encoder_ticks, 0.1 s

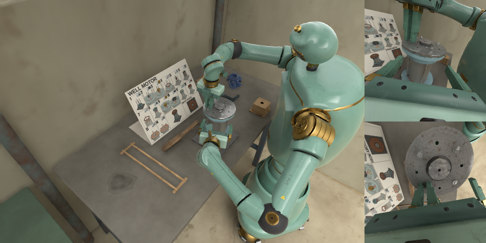R joints 103 4 -77 86 -135 129 148, 460 41 236, 0 0 -100, -93 37 0, 9. L joints 36 58 -37 117 153 -61 122, 407 119 199, -3 -99 -14, -100 3 0, 108. Torso joints 278. Base. Camera 374 871 952, 18 -69 -70, -97 -24 -1
3218,2089,1167,3025,514,3521,3728,9,2459,2709,1633,3374,3784,1352,3432,108,278,0,0,2048

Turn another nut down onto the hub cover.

3217,2090,1169,3025,514,3523,3733,7,2459,2709,1633,3375,3784,1353,3432,108,278,0,0,2048
